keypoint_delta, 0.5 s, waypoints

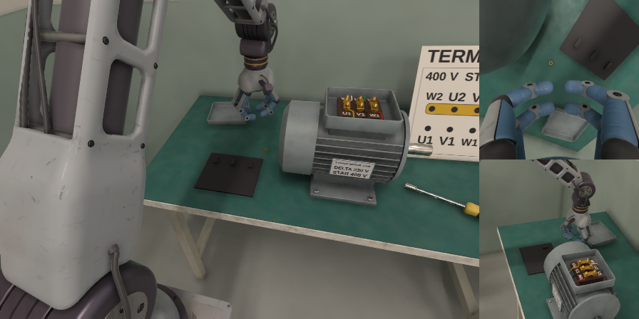R 17 411 630, -3 100 1, -94 -2 -35, 15, tips 18 -16 131, 18 16 131, -18 16 130, -18 -15 131. Base. Camera 535, -5 68 73, 100 7 0

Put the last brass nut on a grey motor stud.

R509604501512500499504502494t500500500i500500500m500500500r500500500 B500500500
